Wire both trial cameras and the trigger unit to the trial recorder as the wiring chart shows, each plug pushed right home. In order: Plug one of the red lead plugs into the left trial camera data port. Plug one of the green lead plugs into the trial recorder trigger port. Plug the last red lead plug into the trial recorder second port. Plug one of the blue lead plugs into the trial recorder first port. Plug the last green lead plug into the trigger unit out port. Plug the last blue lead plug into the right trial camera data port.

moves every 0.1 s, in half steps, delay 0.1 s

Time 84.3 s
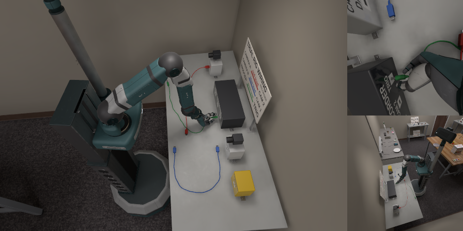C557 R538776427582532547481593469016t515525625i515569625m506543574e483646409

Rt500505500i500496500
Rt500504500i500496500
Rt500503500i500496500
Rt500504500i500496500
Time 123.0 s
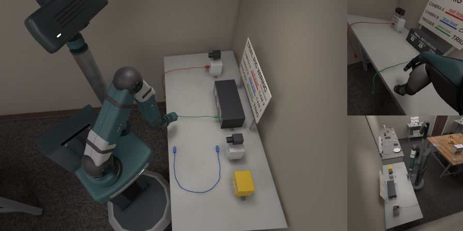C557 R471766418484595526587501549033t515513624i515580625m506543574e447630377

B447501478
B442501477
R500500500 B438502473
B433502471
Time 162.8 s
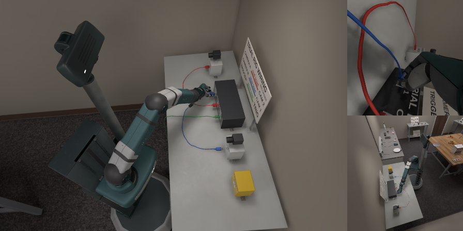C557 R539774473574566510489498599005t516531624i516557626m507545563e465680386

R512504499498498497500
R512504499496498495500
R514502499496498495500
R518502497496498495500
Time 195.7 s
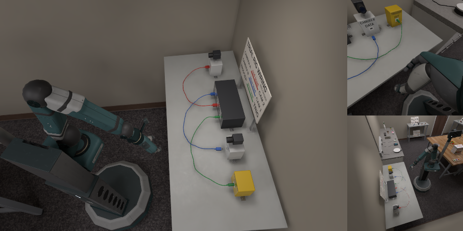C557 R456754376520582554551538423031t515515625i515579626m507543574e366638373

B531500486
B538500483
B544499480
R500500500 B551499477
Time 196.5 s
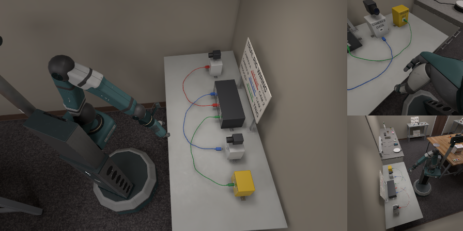C557 R469754400525582551543538418031t515515625i515579626m507543574e379638403

B573498469
B575498470
B576498469
B576498468
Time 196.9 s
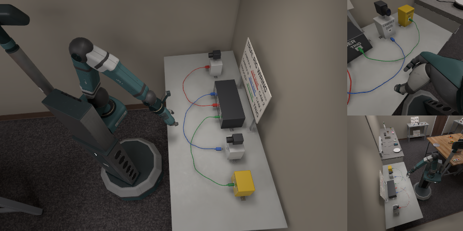C557 R482754417530582549535538414031t515515625i515579626m507543574e392638428

B576498468
B575498468
B573498470
B570498471
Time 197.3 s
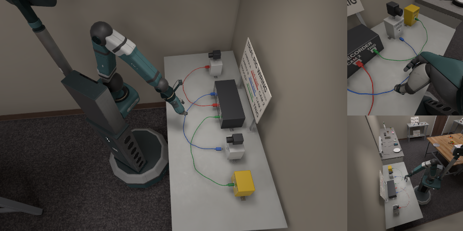C557 R497754434534582546527538412031t515515625i515579626m507543574e408638453

B566498473
B561498474
B556498477
B551499480
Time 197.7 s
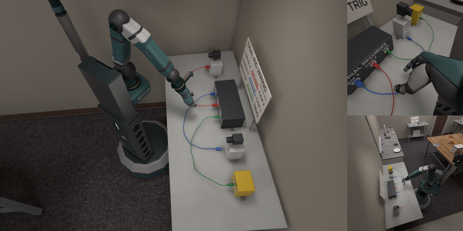C557 R511754447538582543520538410031t515515625i515579626m507543574e424638474

B544499483
R500500500 B537499485
B530499487
B523499492
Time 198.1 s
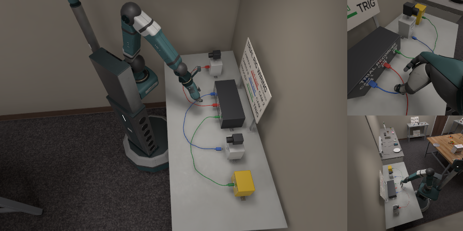C557 R520754455540582541515538409031t515515625i515579626m507543574e436638487

B515500495
B507500498
hold
hold
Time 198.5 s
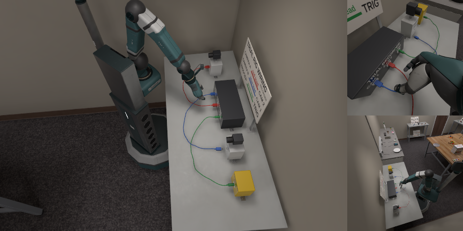C557 R523754458540582541514538409031t515515625i515579626m507543574e441638492

R500502483498502497500t500498500i500502500
R500504460494504495500
R499508428488508491500
R499512401485512486500
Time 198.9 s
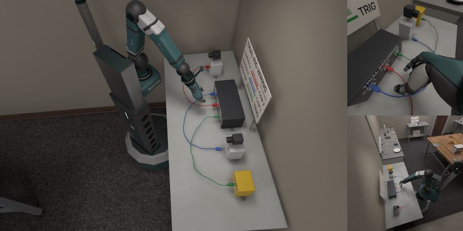C557 R524755452543582537513535407033t515514625i515580626m507543574e442638491

R497516385481516484500
R495522379480518483500
R495526376480518483500
R495530376478516484500
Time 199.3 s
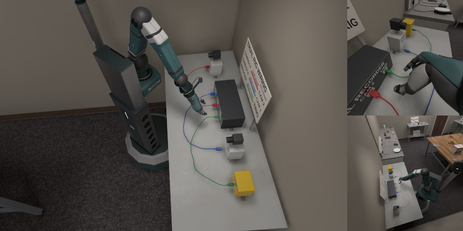C557 R524758429556580522506522403034t515513625i515580626m507543574e448641482

R495532376478516484500
R494536378478516484500
R493540380479516485500
R494540385479516485500
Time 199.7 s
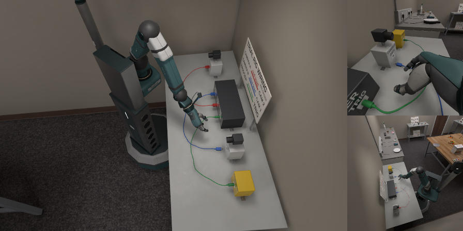C557 R525765404565576504497508400034t515513625i515580626m507543574e457649468

R494538398482514486500
R494534415484512489500
R493524440490508493500
R496516461492506493500
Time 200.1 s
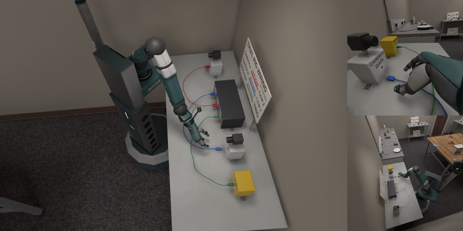C557 R525772385571570491490498401034t515513625i515580626m507543574e463660453

R495508479
hold
hold
hold
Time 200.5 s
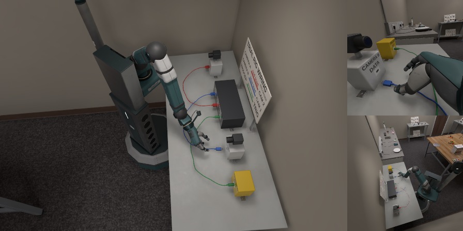C557 R525773381573568488487496401034t515513625i515580626m507543574e464664449

hold
R513506498501498502500t500506500i500495500
R529512496502496503500
R550520493505494504500i500495500
R558526492505492504500t500505500i500494500
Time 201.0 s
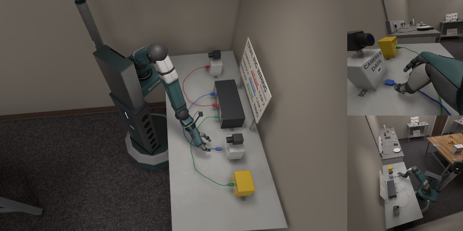C557 R529775381572569490489497401027t515518625i515576626m507543574e465665449

R552536493504494502500t500505500i500494500
R539540496503496500500i500494500
R525534497t500505500i500494500
R514524499t500505500i500494500
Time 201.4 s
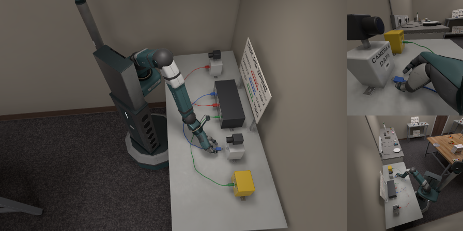C557 R539782380571570495493500400019t515523625i515570626m507543574e471672446

R504512499500500500500t500506500i500494500
R500504500t500506500i501494500
Rt500506500i501494500
Rt500505500i501494500
